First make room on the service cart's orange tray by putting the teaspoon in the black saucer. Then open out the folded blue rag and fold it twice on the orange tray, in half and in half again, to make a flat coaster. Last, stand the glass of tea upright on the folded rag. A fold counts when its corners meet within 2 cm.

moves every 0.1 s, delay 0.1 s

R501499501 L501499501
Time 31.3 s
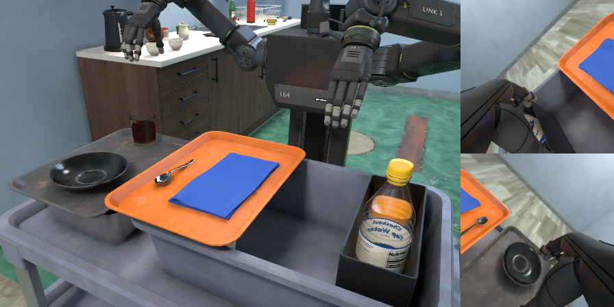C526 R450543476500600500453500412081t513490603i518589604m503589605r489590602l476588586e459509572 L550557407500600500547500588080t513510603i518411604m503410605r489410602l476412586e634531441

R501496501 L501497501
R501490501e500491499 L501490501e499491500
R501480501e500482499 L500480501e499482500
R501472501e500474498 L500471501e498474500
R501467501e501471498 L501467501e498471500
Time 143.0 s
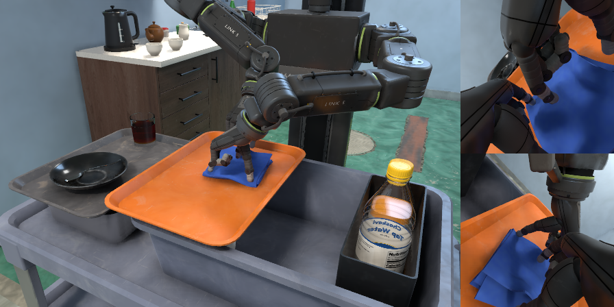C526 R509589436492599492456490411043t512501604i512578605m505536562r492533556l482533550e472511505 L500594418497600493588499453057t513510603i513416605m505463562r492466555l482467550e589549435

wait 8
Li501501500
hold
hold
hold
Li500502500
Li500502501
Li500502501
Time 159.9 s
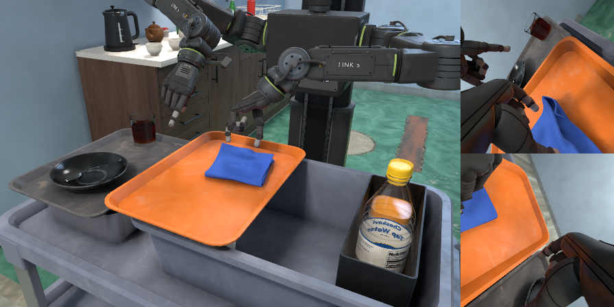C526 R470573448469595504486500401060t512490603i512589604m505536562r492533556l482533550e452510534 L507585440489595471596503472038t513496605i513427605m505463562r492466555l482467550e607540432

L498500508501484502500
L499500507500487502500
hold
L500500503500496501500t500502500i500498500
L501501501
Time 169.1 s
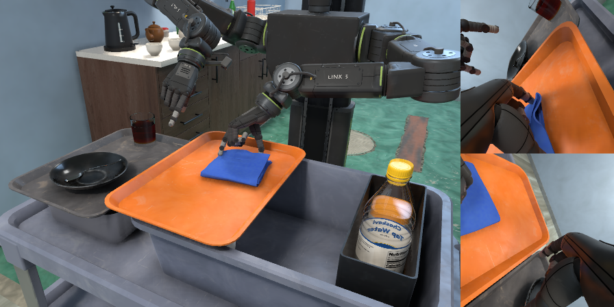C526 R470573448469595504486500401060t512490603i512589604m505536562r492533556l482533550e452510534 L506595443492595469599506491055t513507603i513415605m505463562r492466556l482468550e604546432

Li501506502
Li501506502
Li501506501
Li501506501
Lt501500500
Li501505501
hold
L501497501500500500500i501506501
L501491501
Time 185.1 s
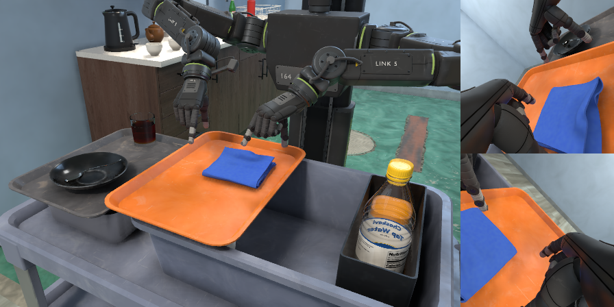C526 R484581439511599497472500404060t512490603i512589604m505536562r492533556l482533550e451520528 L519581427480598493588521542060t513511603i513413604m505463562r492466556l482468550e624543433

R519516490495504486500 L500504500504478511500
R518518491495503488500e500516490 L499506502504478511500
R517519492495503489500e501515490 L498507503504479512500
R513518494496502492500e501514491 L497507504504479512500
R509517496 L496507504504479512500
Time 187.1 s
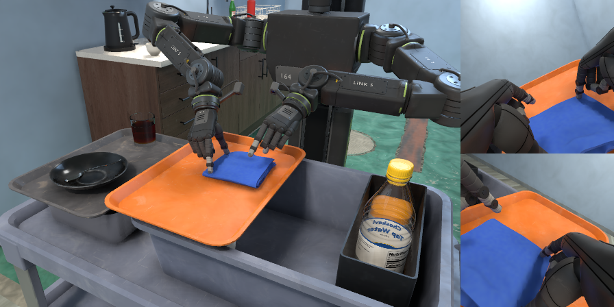C526 R494595433532594488466500406061t513489603i513589604m505536562r492533556l482533550e451530522 L516587428456588485539534586060t513511603i513413604m505463562r492466556l482468550e618559434

hold
Rt500501500
hold
hold
Ri499499500
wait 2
R500500501
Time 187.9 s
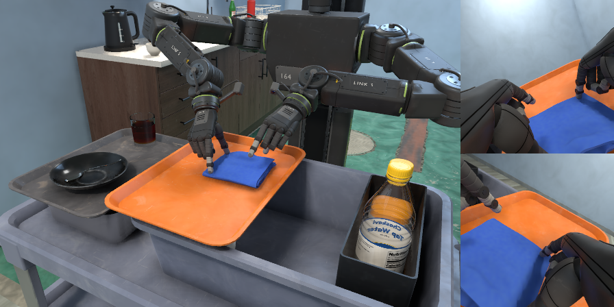C526 R494595433531594488466500406061t513489603i513589604m505536562r492533556l482533550e451530522 L516587428456588485539534586060t513511603i513413604m505463562r492466556l482468550e618559434

Rt500502500
Rt500503500
hold
Rt499504501i500499500
Ri500498500
Ri500497501
Ri500497501
Ri500496501
Rt498502500i500495501
hold
Ri500496501
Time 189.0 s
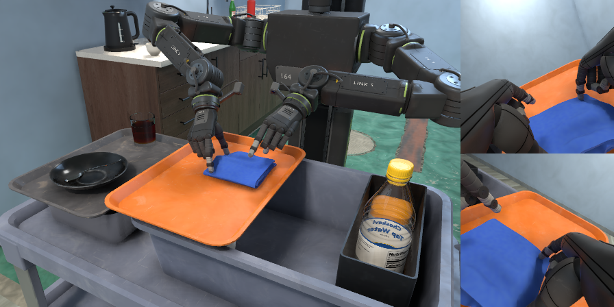C526 R494594433531594488466499406055t513493603i513583605m505536562r492533556l482533550e451530523 L516587428456588485539534586060t513511603i513413604m505463562r492466556l482468550e618559434

Ri500496501
Ri500496501
hold
Ri500497501
hold
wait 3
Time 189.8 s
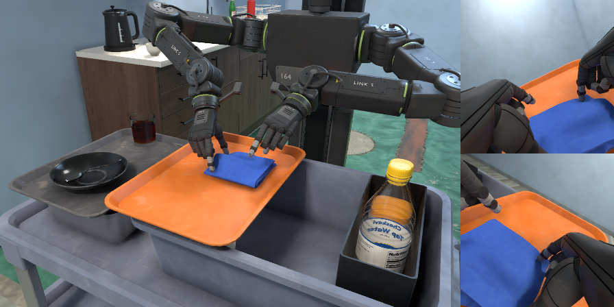C526 R494594433531594488466499406053t513493603i513580606m505536562r492533556l482533550e451530523 L516587428456588485539534586060t513511603i513413604m505463562r492466556l482468550e618559434

hold
Ri500499500
hold
hold
Ri501500500
hold
hold
hold
Ri499500500
hold
Ri499499500
Rt499501499
Rt500501500
Rt501501500
hold
Rt502501500
hold
hold
Rt501500500
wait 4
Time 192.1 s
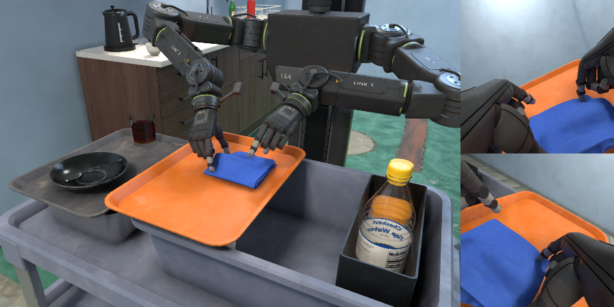C526 R494595433531594488466499406053t516493603i513581606m505536562r492533556l482533550e451530523 L516587428456588485539534586060t513511603i513413604m505463562r492466556l482468550e618559434

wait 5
Ri499499500
hold
L500502501e498499500
Ri500498500 L500506501e499500500
L500509501
L501510501
Ri500498501 L501509501
L501508501
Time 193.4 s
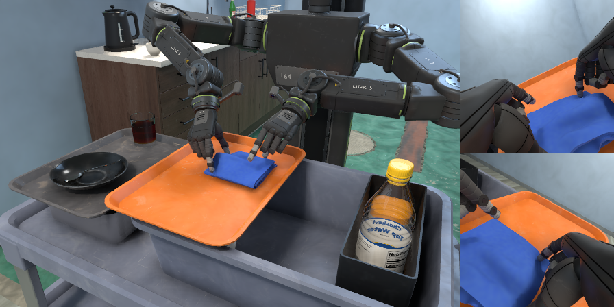C526 R493595433531594488466499406052t516493603i513580605m505536562r492533556l482533550e451530523 L516589428456588485539534586060t513511603i513413604m505463562r492466556l482468550e618559434

L501506501
L500505501
hold
Ri500499500
hold
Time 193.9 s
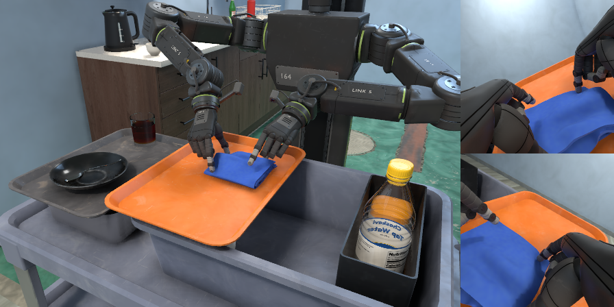C526 R494595433531594488466499406053t516493603i513581606m505536562r492533556l482533550e451530523 L516592428456588485539534586060t513510603i513413604m505463562r492466556l482468550e618561434

hold
Ri499500500
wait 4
Ri500501500 L501501499
L501501498
L502501497
L502501497t500499500
Ri500501499 L502500496
L502501496t499498500
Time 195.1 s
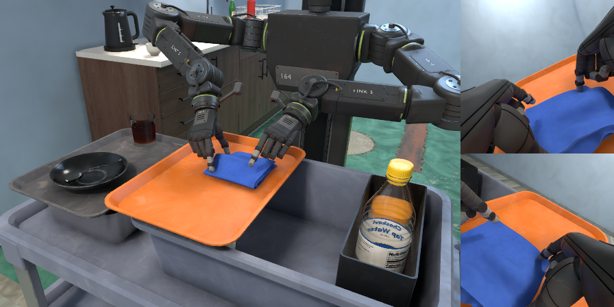C526 R494595433531594488466499406053t516493603i513582606m505536562r492533556l482533550e451530523 L517592427456589485539534586060t514510603i513413604m505463562r492466556l482468550e619561435

Ri500502499 L501501496t498498500
Ri500501500 L501501497t498498500
L502500497t497498500
Ri500498501 L502500497t497498500
L502501497
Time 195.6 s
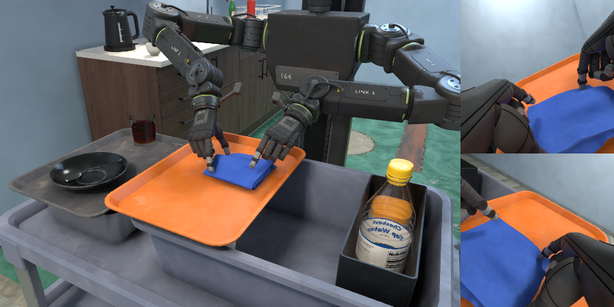C526 R494595433531594488466499406054t517493603i513583605m505536562r492533556l482533550e451530523 L517592425456589485539534586057t514507603i513413604m505463562r492466556l482468550e620561435

Ri500498500
Ri500498500 Lt498499500
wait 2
Ri500498501
Lt497499500
Ri500497501
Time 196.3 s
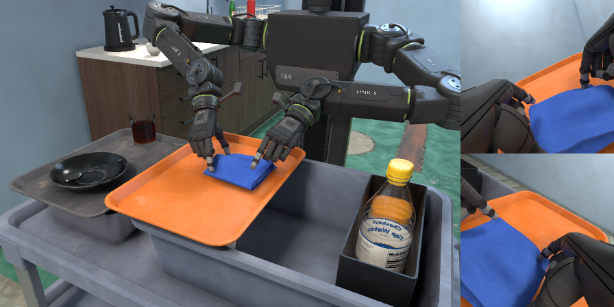C526 R494595433531594488466499406053t517493603i513582606m505536562r492533556l482533550e451530523 L517592425456589486539533586056t514507603i513413604m505463562r492466556l482468550e620561435

L500500500
Ri500498500
Ri500499500
hold
hold
hold
hold
hold
hold
Ri499500500
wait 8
Ri500501500
Lt498500500
hold
hold
Ri500500499
R501499500i500501499 Lt499500500
R501497500
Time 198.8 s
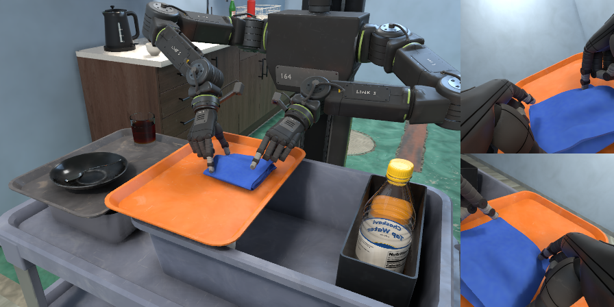C526 R494595433531594488466499406054t517493603i513583605m505536562r492533556l482533550e451530523 L517592425456589485539534586056t513506603i513413604m505463562r492466556l482468550e620561435

R501494501
R500490501i500499500
R499486502t497498501i500503500
R498483502t497497501i500505499
R497483503
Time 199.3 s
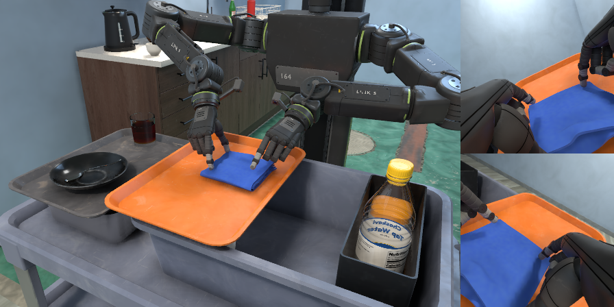C526 R493592433531594488466499406057t515492603i513586605m505536562r492533556l482533550e450528524 L517592424456589485539534586056t513506603i513413604m505463562r492466556l482468550e620561435

R498487502t499499500
hold
hold
R500499501
hold
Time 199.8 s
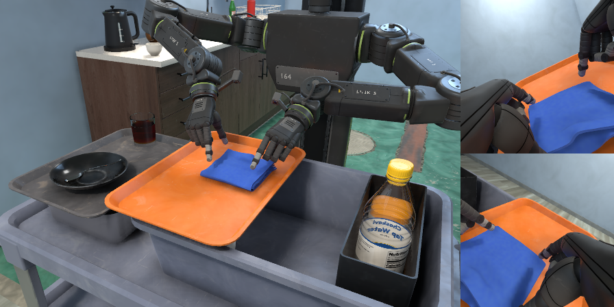C526 R493588434531594488466499406058t513490603i513585605m505536562r492533556l482533550e450527525 L517592424456589485539534586056t513506603i513413604m505463562r492466556l482468550e620561435

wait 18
Lt499500500
hold
hold
hold
hold
hold
hold
hold
Lt500500499
hold
hold
hold
Lt500500501
hold
hold
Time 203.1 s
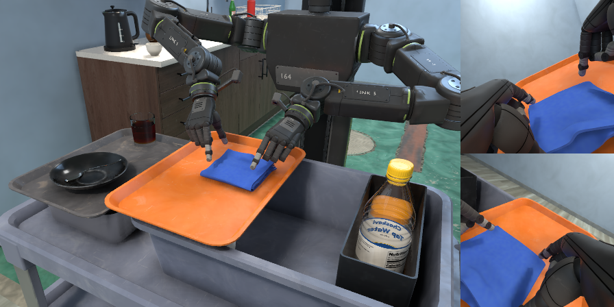C526 R493588434531594488466499406058t513490603i513585605m505536562r492533556l482533550e450527525 L517592424456588485539534586056t514506603i513413604m505463562r492466556l482468550e620561435

hold
hold
hold
hold
hold
hold
hold
hold
hold
Lt501500499
hold
hold
Lt500501500
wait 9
L501494501
L502488501
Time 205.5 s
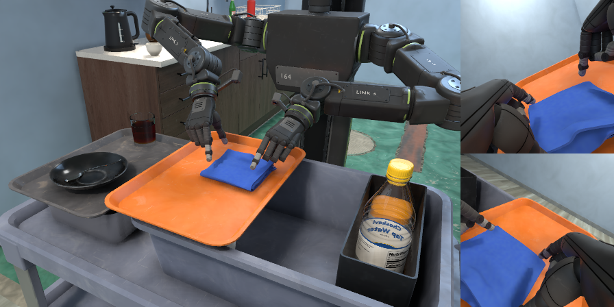C526 R493588434531594488466499406058t513490603i513585605m505536562r492533556l482533550e450527525 L517592424456588485539534586056t515507603i513413604m505463562r492466556l482468550e620561435

L506483501t499501500
L511481500t498503501
L517482499t498503501
L521483499t499502500
L522486499
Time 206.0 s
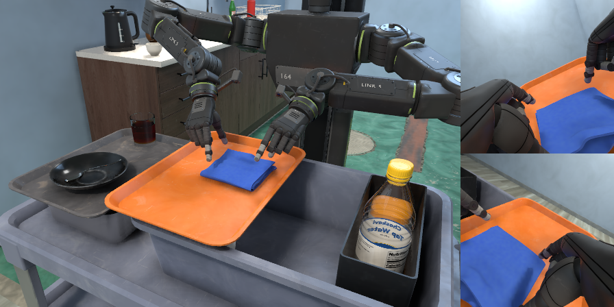C526 R492588434531594488466499406058t513490603i513585605m505536562r492533556l482533550e450527525 L520587424456588485539534586059t513510603i513413604m505463562r492466556l482468550e623558435

L520487499
hold
L507495500
hold
hold
